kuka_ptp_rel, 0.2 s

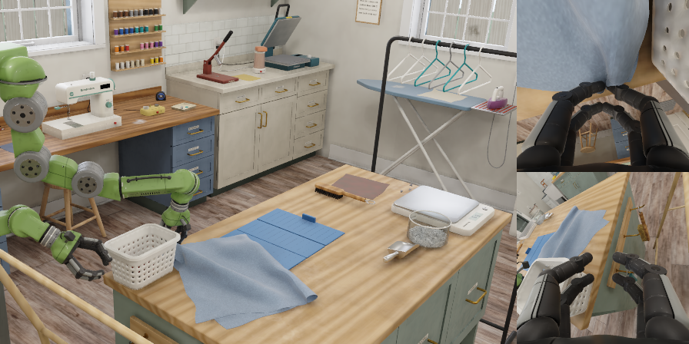R joints -51 -45 80 60 -4 -45 155, 444 180 1036, 66 53 -53, 28 -83 -48, 28, tips 19 -22 146, 18 22 147, -18 22 147, -18 -22 147. L joints 50 2 55 36 38 -132 69, 319 553 928, -27 -4 -96, -29 -95 12, 0, tips 18 12 146, 18 -4 144, -18 -5 144, -18 5 144. Torso joints 831. Camera 1706 -711 1924, -58 73 -36, 77 64 5

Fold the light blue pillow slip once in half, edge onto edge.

R: PTP_REL {A1 0.01, A2 -0.12, A3 0.02, A4 0.10, A5 0.00, A6 0.02, A7 -0.01}
R: GRIP(28.3)
L: PTP_REL {A1 0.44, A2 1.71, A3 0.28, A4 -2.69, A5 2.31, A6 -2.15, A7 0.83}
